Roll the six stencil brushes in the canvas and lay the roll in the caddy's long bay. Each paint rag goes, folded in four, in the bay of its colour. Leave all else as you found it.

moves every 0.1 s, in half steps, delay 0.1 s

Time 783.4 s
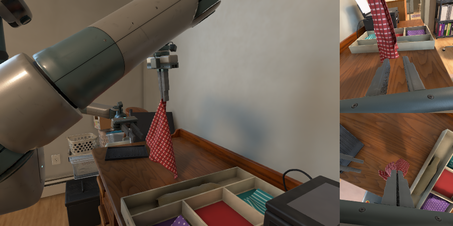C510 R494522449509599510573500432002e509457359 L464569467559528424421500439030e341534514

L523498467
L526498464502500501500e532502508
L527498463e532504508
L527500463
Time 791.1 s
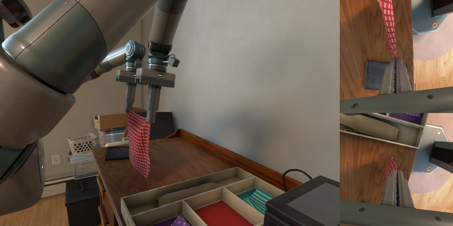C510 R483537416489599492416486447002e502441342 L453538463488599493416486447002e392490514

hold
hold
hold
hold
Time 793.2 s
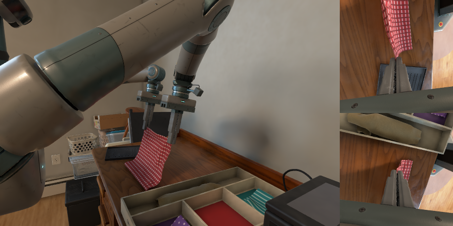C510 R503562428483598489417480447002e515462357 L473563477483598489417479448002e405503514

R546540525505502496500 L542540523505500496500
R545540527503500495500e519552524 L545538527503500495500
R548536529503500495500e522558521 L545536529503500495500
R549534531504500493500e520556522 L547532530504500493500
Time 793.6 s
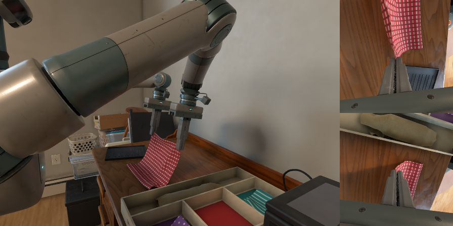C510 R512570434485598490417482447002e518471361 L481570482485598491417482447002e409507513

R551530532507502492500e513544523 L549530531507500492500
R552528531508500490500 L553526532508500490500
R552526531506500489500 L555524533508500490500
R553524532507500488500 L557520533507500488500
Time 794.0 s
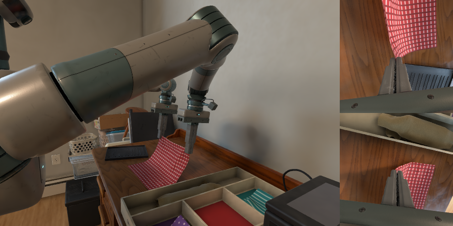C510 R520575439489599493416487447002e520476363 L489575488489599494416487447002e413509512

R557518533507500488500e505540521 L556516535508500486500
R553512532508500489500e511542513 L551508532509500487500
R548506529508500489500e508536511 L546504528508500489500
R540502519508500490500 L537500520507500492500
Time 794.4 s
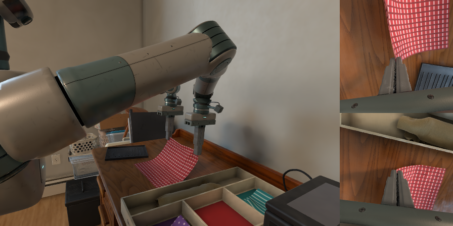C510 R532578446497600497416496446002e521484367 L501578495497600498416496447002e418511509

R529500514507500492500 L526502514504500493500e515498493
R514498508 L514500508e509498496
L505498503
L501498498501500498500
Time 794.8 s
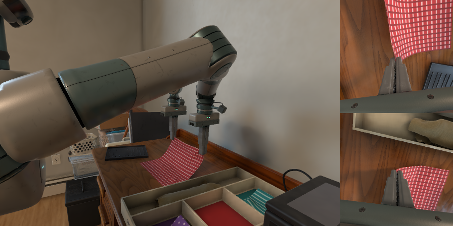C510 R535578449500600500416500446002e521484368 L504579497500600500415500447002e420511509

hold
L499498497
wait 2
R490498492 L490496492501500498500
R482498488501500498500 L481498489502500496500
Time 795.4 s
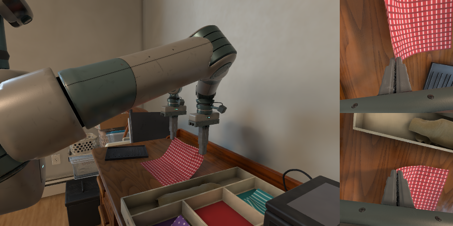C510 R535578448500600500416500446002e521484368 L504579497500600500416500446002e419511509

R467498482503502495500 L467498484505500496500
R458498477504502493500 L456498480505500496500
R451496473504500493500 L447498476504500493500
R448498467504500493500 L442498473504500493500
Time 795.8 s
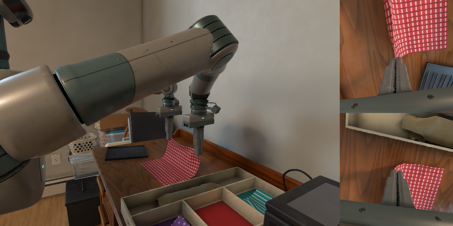C510 R529578446504600502415504447002e521480365 L498579495503600503416504447002e414511511

R446500466508500490500 L442500468506500489500
R445502463508500489500e488460480 L446502466507500488500e446500516
R445506463510500485500e492470482 L447506464508502486500e447500514
R448512462509500484500e491474488 L451508464509500484500
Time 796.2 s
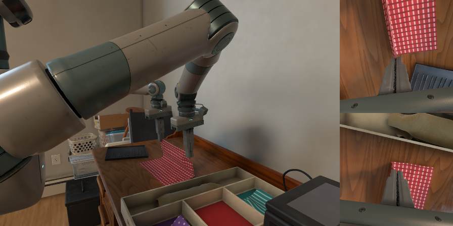C510 R519579440510599506416512447002e519471361 L488579489510599507416513447002e403511515

R450518466511500483500e497488494 L452516467511500483500
R454526468511500483500e495494502 L456524469511500483500
R459532471511500483500e498506508 L456534471511500483500
R461538472511500483500e500516516 L461538472510500482500
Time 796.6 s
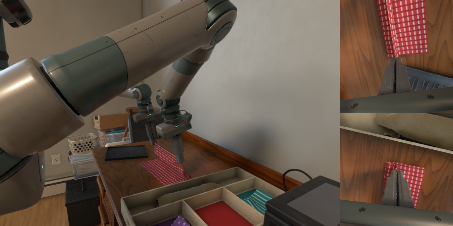C510 R511583434521597513418525448002e517467359 L479583484521597514418525448002e393512518

R463542475511500483500e498520524 L463542473510500482500
R466544479511500483500e492522535 L469546474511502483500
R471544482509500484500 L472546480510500485500
R476542485508500486500 L478542486507500488500
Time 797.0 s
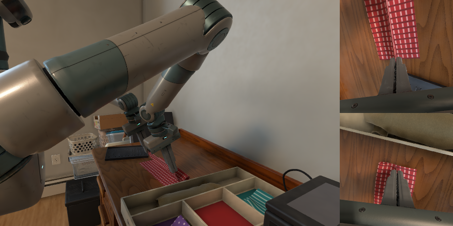C510 R504591430531593520421537450002e516469363 L473591479531593520421537451002e387518519

R486536488506500489500 L483534489505500491500
R490526492506500494500 L490526492504500493500
R494514494
R497504496 L497504496
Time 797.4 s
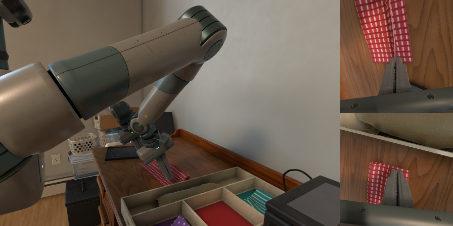C510 R501597428537590523424544452002e516475369 L470597478537590523424544452002e384524519

R499500497
hold
hold
R499506497501498498500 L495506497502498501500
R497514496501496498500e513524501 L491512495502496501500
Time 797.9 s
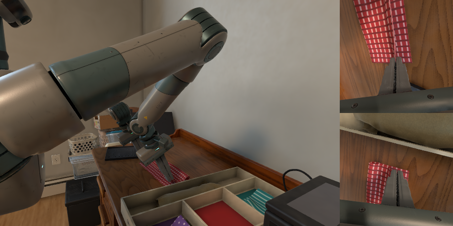C510 R501597428537590523424544452002e516476369 L470598478537590523424544452002e384524519

R497514496e514526499 L493512496
hold
R499500497500500500500
hold
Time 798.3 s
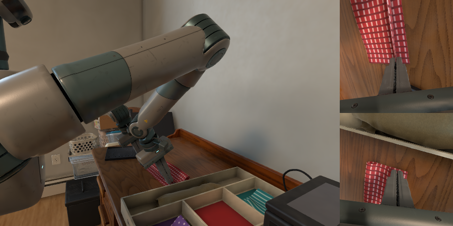C510 R501600428537590524425544451002e517479369 L469599477536590525425544451002e385525519

hold
R499498497500500500515 L499498497501500498514
R499498497500500500514
hold
L499498497500500500500
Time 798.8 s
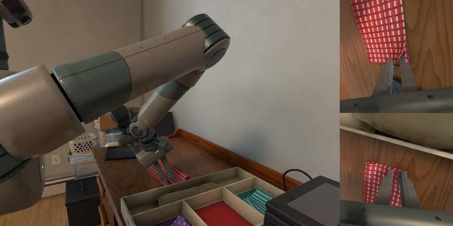C510 R501600428537590524425544451016e517478369 L469599477537590525425544451016e385526519

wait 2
R496494495 L495492497
R492486493499500502500 L489486494499500502500
R490478490497500505500 L484478491497500505500
R488472489495500509500 L485474490495500509500
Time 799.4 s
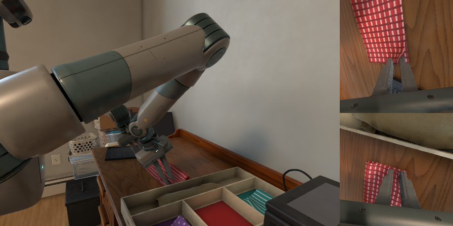C510 R500599428537590524425543451016e517478368 L468599477536590524425544451016e384525519

R491468488491500513500 L489470492491500513500
R491468491489500517500 L490468492489500517500
R495466493487500520500 L491466495487500520500
R496466495487500520500 L494466494487500520500
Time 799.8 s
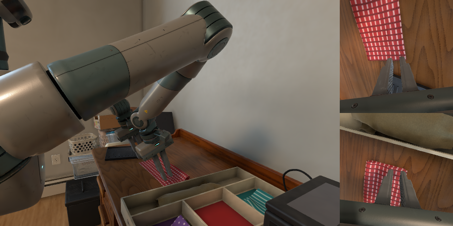C510 R499593426530594519422535449016e517473364 L466594476530593520422536449016e384521519

R496470495490500518500e508490477 L497468496490500518500
R497478496492500514500e507494483 L498476495492500514500
R498486499 L499484497495500509500
L499492497
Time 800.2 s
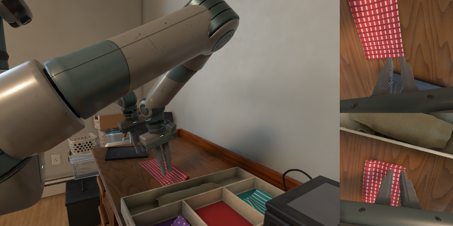C510 R498588426519597512419523447016e519470359 L465588475519597513419523447016e386516519

R499498497
L499498497
hold
hold
hold
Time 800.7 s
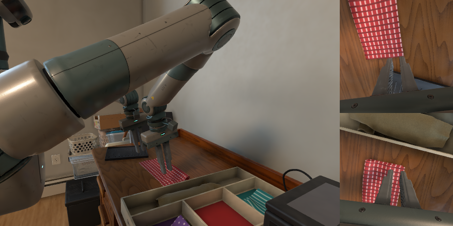C510 R498588426518598511418521446016e519470359 L465588475517598512418521446016e387516519

R500496500499506502530 L499496497498494499530
R504492502500512504500 L499492497496488498500
R509488505499522506500 L497488496495478497500
R513486505498528508500 L497486496495472497500
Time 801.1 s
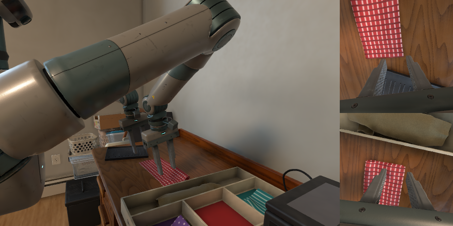C510 R499587426517598510415519450046e519470359 L465587475517598511421520442046e386516519

R516484509497534510500 L497486494492466498500
R519484511498538512500 L499486493490464497500
R520486513498540512500 L500486491490462497500e503494499
R518490512498542512500 L500488491490460497500e503492499
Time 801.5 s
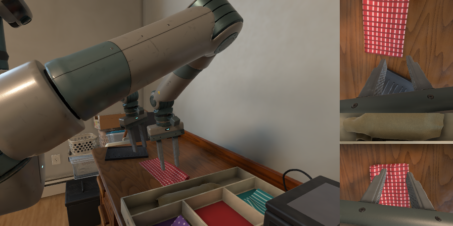C510 R502584428511599504404512473046e521472358 L465584475517598510438518424046e386515519

R518492512498542512500 L501490489490460497500
R518492512499542511500 L503490490490460497500
R517494514499540511500 L505492491490460497500
R516496516497540510500 L504496489490460497500
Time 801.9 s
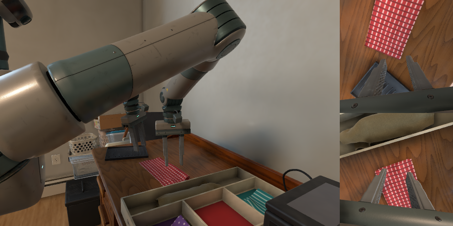C510 R506583431504600501400504499046e522474358 L465583473516598508460514409046e386514519

R518498517497542510500 L505500487492460498500
R519498520496542507500e496516520 L509500484494460499500
R521500523494542506500e492516527 L512500482496460500500
R520502529494542506500 L516502479496460500500
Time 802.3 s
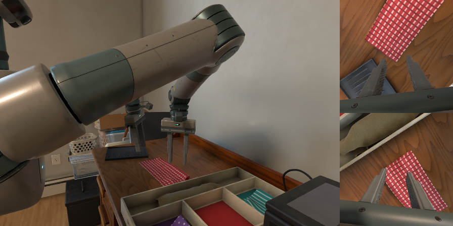C510 R509583435498600498403499526046e522477361 L467583471515599507485510402046e390515518

R517504536495542504500 L519504474496460498500
R513506539495542504500 L523508471495460497500
R509506542494542503500 L524510468495460497500
R506508542494542503500 L525512466494460499500e551502487
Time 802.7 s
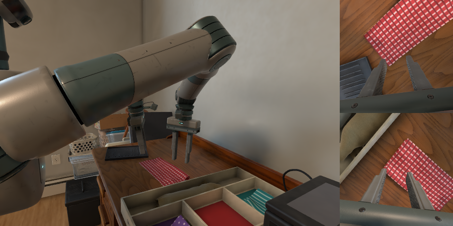C510 R512584443494600495414497551046e519481368 L471585466515599508511506401046e398516517

R499512543495542504500 L529514464496460500500e555506487
R491514545495542504500 L533516461496460498500e560508483
R472520560496540503500 L538522455495460497500
R456532572496538500500 L543530451495460497500
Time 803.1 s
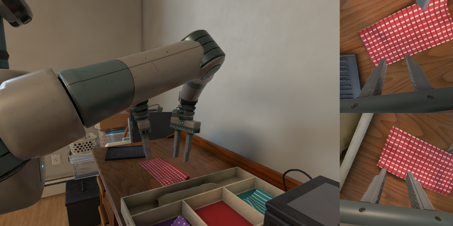C510 R512586450490599493429497570046e517485374 L476587461513599509533504406046e406516515

R453540573496532500500e459568571 L538536455495464497500
R460548560496528500500e470582559 L529540464497470496500
R475548537e486576538 L516542475497482496500
R488542518501508498500e496558520 L510538482
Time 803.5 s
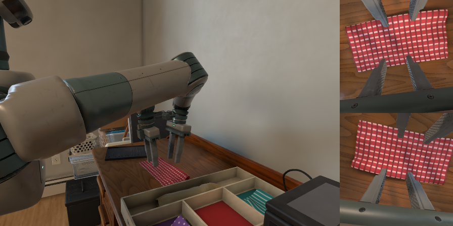C510 R503595464487599492445500583046e509500388 L483596453513599509554501416046e418522510

R495524504501502498500 L503524490
hold
R499500497
hold
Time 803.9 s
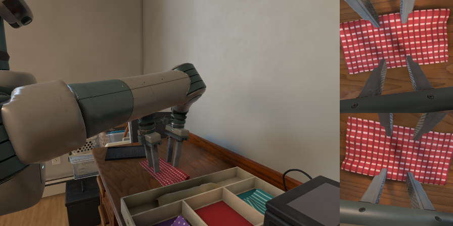C510 R503599464488599492446500584046e509503389 L483599452513599508554500416046e419525509

hold
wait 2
R497512496 L498512499
R497524496 L498524499
R497524496 L498524499
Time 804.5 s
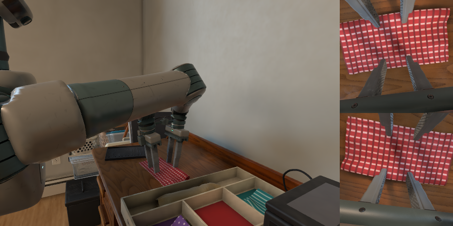C510 R503601464488599492446500584046e509504389 L483601452513599508554500416046e419526509

hold
hold
hold
hold
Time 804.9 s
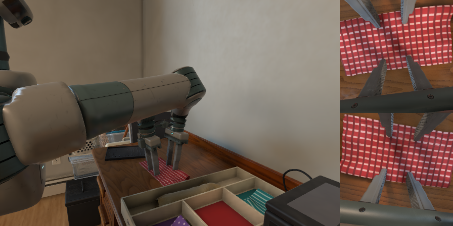C510 R503602464488599492446500584046e509505390 L483602452513599508554500416046e418527509

R499502497 L501500498
R499504497 L501504498
R499506497 L501506498
R499506497 L501506498
R497508496
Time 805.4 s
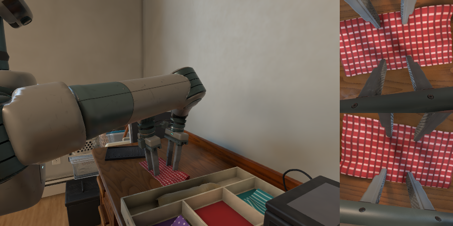C510 R503603464488599492446500584046e509506390 L483603452513599508554500416046e419527509

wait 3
R499506497
hold
hold
R497506496500500500490 L501506498500500500490
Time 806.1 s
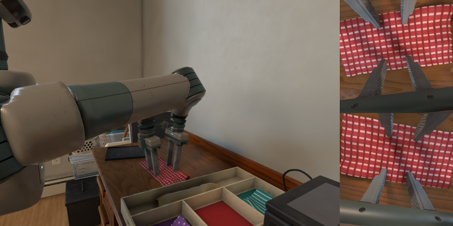C510 R503603464488599492446500584046e509506390 L483603452513599508554500416046e419527509

R497506496500500500490 L501504498500500500490
R500506496500500500490 L499504497502500501490
R500506496499500502490 L499504497500500500490
R500504496499500502490 L499506497500500500490
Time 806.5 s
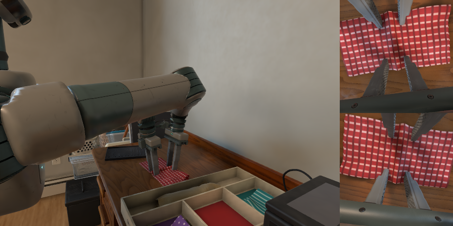C510 R503603464489599493446500584036e509506389 L483603452513599509554500416028e419527509

L498506499500500500490
R499506497500500500490 L498504499500500500490
R499506497500500500490 L498504499500500500492
R499506497500500500492 L499506497500500500494
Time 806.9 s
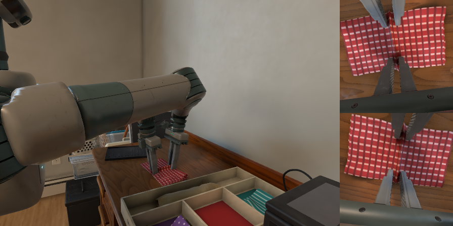C510 R503603464488599493446500584017e509506389 L483603452513599508554500416012e419527509

R499506497500500500492
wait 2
R497504496 L499504497
hold
R499506497500500500495 L499506497
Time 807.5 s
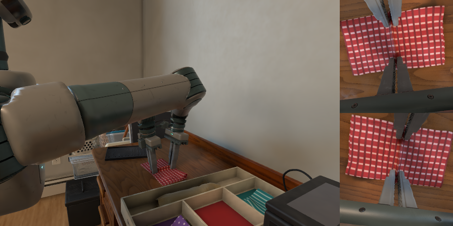C510 R503603464488599493446500584008e509506389 L483603452513599508555500416005e419527509

hold
hold
L499504497
hold
L499506497
hold
hold
hold
hold
hold
hold
hold
hold
L499504497
hold
L499506497
R500504496
hold
hold
R499506497
hold
L499504497
hold
L499506497
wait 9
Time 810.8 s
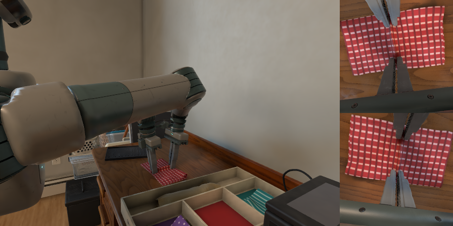C510 R503603464488599493446500584005e509506389 L483603452513599508555500416005e419528509

hold
hold
L499504497
hold
L499506497
R500504496
hold
R500506496
hold
hold
hold
hold
L501500498
hold
hold
L499500497
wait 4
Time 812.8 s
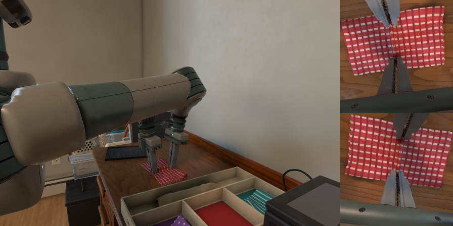C510 R503603464488599493446500584005e509506389 L483603452513599508554500416005e419527509

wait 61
R499496497 L499494497
R499486497 L499486497
R499470497497500501500 L499472497
R499454497 L499458497
R498444499 L499446497502500501500
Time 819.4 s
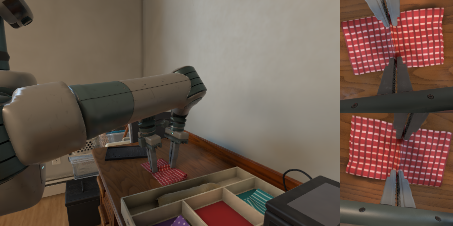C510 R503600464488599492446500584005e509503389 L483600452513599508554500416005e419525509

R500438500 L499442497
R500436500 L499438497
R501438498 L499438497
R499436497 L499438497
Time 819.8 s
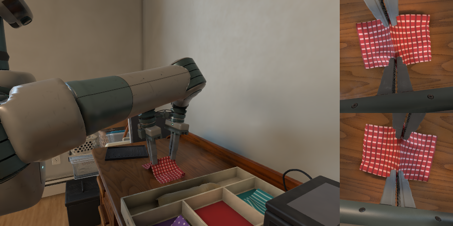C510 R503589465488599492446500584005e508497388 L483589452513599509554500416005e419519509

R500436496 L499440497
R501436494 L500440496e502460496
R500438491 L502440492
R504438489 L504440489497502501500
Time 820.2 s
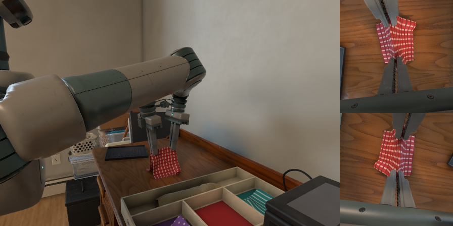C510 R503578464488599492446501584005e508491386 L483578452513599509554500416005e419511509

R505440482 L506442485
R509442480498502499500 L511444481496504498500
R510444474 L512444477
R513448473498502499500 L512448474
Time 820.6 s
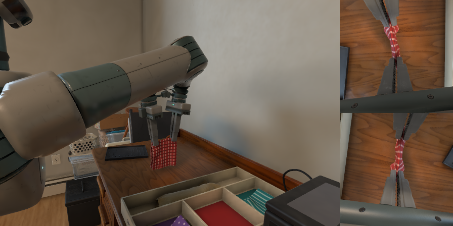C510 R504567462488599491446501584005e508484383 L485568450514599507553499415005e421506508

R515456472498502499500 L511454476498502499500
R512466477 L509464480
R509476484 L508474486
R503486490 L503486490
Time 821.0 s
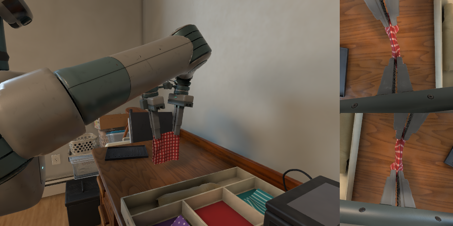C510 R507559458489599491447502585005e510480379 L487560446514599506552497415005e423502506

L501494494
R500496496500502500500
hold
hold
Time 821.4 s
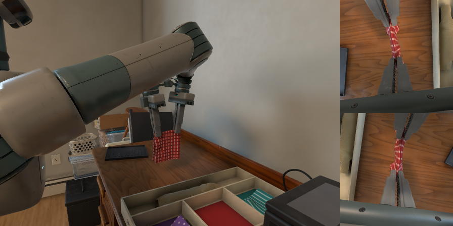C510 R507558457489599490448502585005e510480379 L487559445514599506552497415005e423501505

hold
hold
L499498497
hold
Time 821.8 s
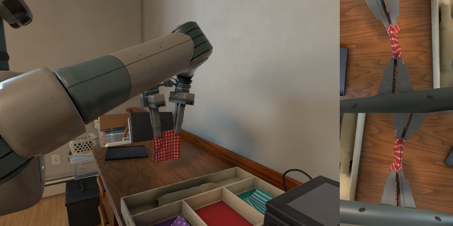C510 R507558457489599490448502585005e510480379 L487559445514599506552497415005e424501505

hold
hold
hold
hold
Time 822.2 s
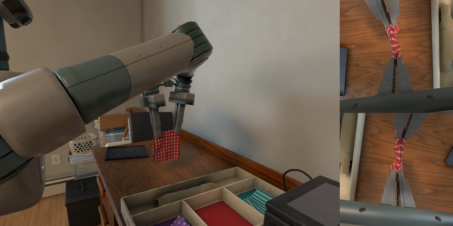C510 R507558457489599490448502585005e510480379 L487559445514599506552497415005e424501505

hold
hold
hold
hold
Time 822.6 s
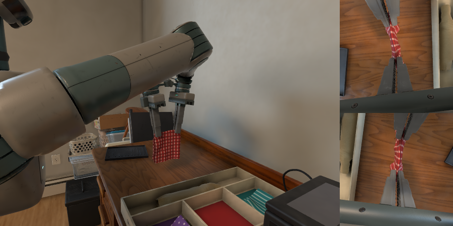C510 R507558457489599490448502585005e510480379 L487559445514599506552497415005e424501505

hold
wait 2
R502498492 L503498490
R508498486 L507498483498500499500
R515498476 L513498475498502499500
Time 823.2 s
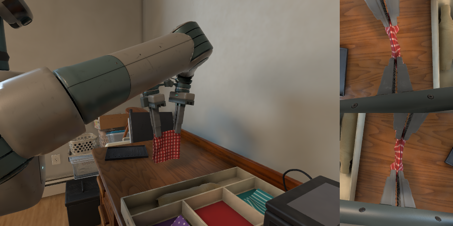C510 R507558457489599490448502585005e510479379 L488559445514599505552497415005e424501505

R519498469e515494481 L516498470
R523498462500502500500e519492474 L520498463
R525496459e521492470 L522498460
R526496457500502500500e523494467 L524498456499502497500
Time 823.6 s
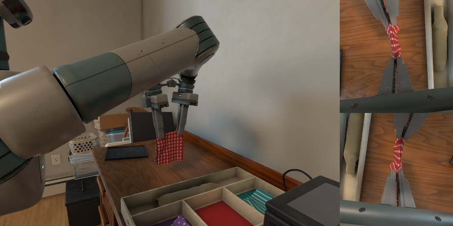C510 R512558450489599490449503586005e514477373 L492559439515599505551496414005e430501501

R526496457500502500500 L525498454
R524498456 L524498456498502499500
R523498458500502500500 L523498458498502499500
R525500459 L521498457
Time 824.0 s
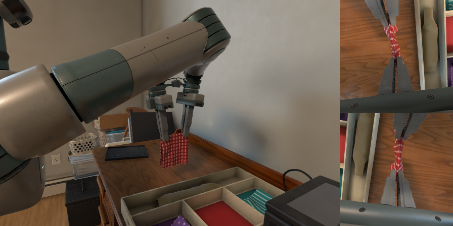C510 R516558444489599490449503586005e517476367 L496559432516599504550495414005e435500498

R524500461498502499500 L521498457498502499500
R522498460498502499500 L521498457
R524496461 L523498458498502499500e532496472
R524498461500502500500 L523498458498502499500
